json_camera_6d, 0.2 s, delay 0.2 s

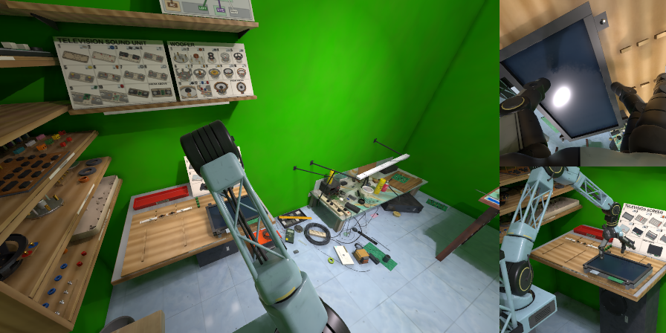R -158 225 1035, 1 82 57, 4 -57 82, 113, tips 0 -72 176, 30 124 157, 0 64 178, -30 125 157. Base. Camera 839, 0 -84 -54
{"arm": {"position": [-0.158, 0.225, 1.035], "rotation": [-0.999, -0.015, 0.037, 0.039, -0.567, 0.823], "gripper": 0.113, "thumb": [0.000, -0.072, 0.176], "index": [0.030, 0.124, 0.157], "middle": [0.000, 0.064, 0.178], "ring": [-0.030, 0.125, 0.157]}, "base": [0.000, 0.000, 0.000]}

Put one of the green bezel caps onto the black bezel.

{"arm": {"position": [-0.206, 0.221, 1.046], "rotation": [-0.948, -0.165, 0.274, 0.319, -0.550, 0.772], "gripper": 0.084, "thumb": [0.000, -0.059, 0.176], "index": [0.030, 0.124, 0.157], "middle": [0.000, 0.046, 0.177], "ring": [-0.030, 0.125, 0.157]}, "base": [0.000, 0.000, 0.000]}
